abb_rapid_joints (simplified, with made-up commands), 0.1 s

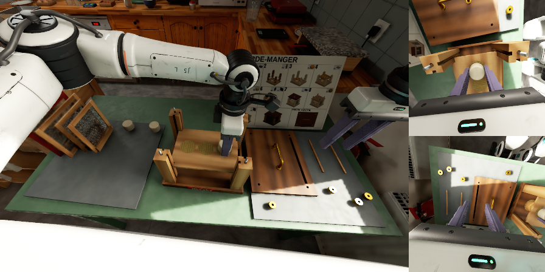R joints 86 68 -75 111 92 -100 41, 415 -329 198, 1 1 -100, -4 100 1, 50. L joints 96 6 -101 88 -83 80 -9, 425 -33 128, 0 0 -100, -100 1 0, 43. Torso joints 402. Base. Head 6 53. Camera 144 7 543, 60 6 -80, 10 -99 0
T_ROB_R: MoveAbsJ [85.7,67.5,-75.3,111.2,92.4,-100.0,41.4], v10, fine, tool0;
T_ROB_R: g_MoveTo 50.1;
T_ROB_L: MoveAbsJ [96.2,6.4,-100.8,88.4,-83.3,80.2,-9.4], v10, fine, tool0;
T_ROB_L: g_MoveTo 42.8;
Set_torso [401.6];
Set_base [0.0,0.0,0.0];
Set_head [5.7,52.7];

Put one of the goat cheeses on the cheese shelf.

T_ROB_L: MoveAbsJ [96.1,6.7,-101.0,88.8,-83.5,80.0,-9.4], v20, fine, tool0;
T_ROB_L: g_MoveTo 40.5;
